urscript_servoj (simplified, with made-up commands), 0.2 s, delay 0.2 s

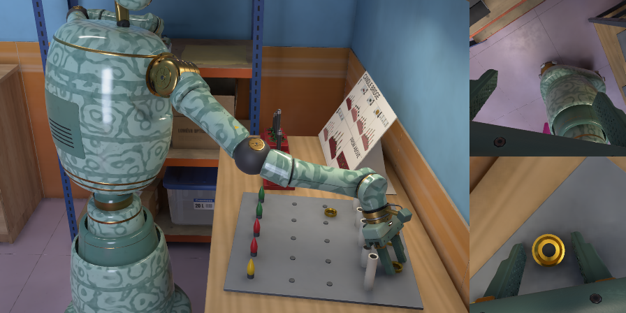R joints -9 66 27 50 65 -68 -113, 244 -863 27, 2 -50 -87, -100 -4 0, 53. L joints 105 64 -94 129 126 -108 99, 398 261 183, 0 0 -100, 0 -100 0, 110. Torso joints 269. Base. Camera -768 -1257 849, 65 60 -47, 69 -72 1
right: servoj([-0.1575, 1.1470, 0.4748, 0.8706, 1.1389, -1.1890, -1.9792])
right: rq_move(133)
left: servoj([1.8275, 1.1154, -1.6387, 2.2441, 2.1963, -1.8812, 1.7284])
left: rq_move(0)
set_torso([0.269])
set_base([0.000, 0.000, 0.0000])

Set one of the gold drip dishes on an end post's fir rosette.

right: servoj([-0.1434, 1.1495, 0.4620, 0.8634, 1.1360, -1.1933, -1.9689])
right: rq_move(187)
